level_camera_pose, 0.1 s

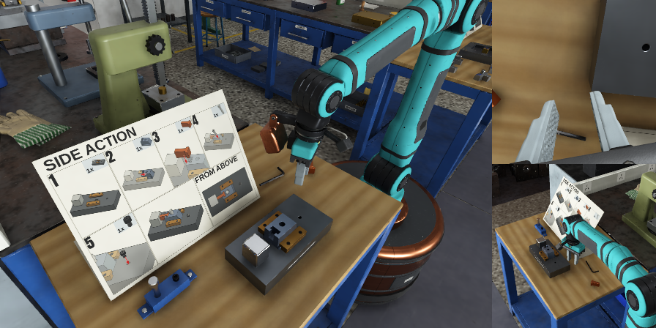R 154 512 581, 0 100 0, -43 0 -90, 34. Base. Camera 603, 2 64 77, 100 -3 0
R538628395500600500457500410034 B500500500

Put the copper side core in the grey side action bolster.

R543629406500600500427499432034
